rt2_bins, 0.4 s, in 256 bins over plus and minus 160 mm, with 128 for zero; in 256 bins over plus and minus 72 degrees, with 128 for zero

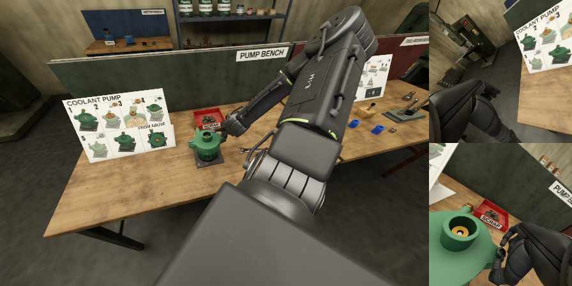R 338 -488 119, 15 1 -99, 59 -80 8, 15, tips 13 20 90, 16 57 91, 6 37 56, -9 35 49, -18 35 44. L 559 103 305, 0 0 -100, -100 0 0, 81, tips 13 10 103, 18 -89 104, 3 -90 105, -11 -90 102, -24 -88 86. Base. Head -56 48. Camera 98 -66 599, 38 -56 -74, -83 -56 0

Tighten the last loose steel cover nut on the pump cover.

0 129 129 128 121 135 208 210 129 128 128 127 127 128 128 129 130 128 128 131 128 127 130 128 128 128 128 128 128 0 128 128 128 128 128 128 128 128 128 128 128 128 128 128 128 128 128 128 128 128
